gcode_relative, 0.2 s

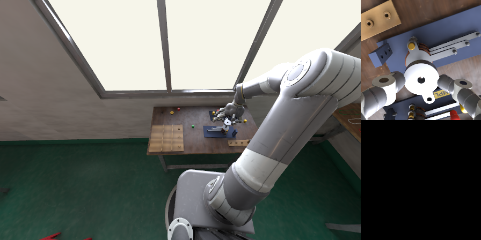R 546 -127 896, 0 -1 -100, 32 95 -1, 43, tips 0 -34 175, 30 94 176, 0 33 178, -30 95 176. Base. Camera 13 163 1595, 59 6 -81, 10 -100 0

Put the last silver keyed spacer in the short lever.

G91 G1 X-2.0 Y-4.5 Z-0.5 A0.3 B-0.1 C-1.0 S28.5
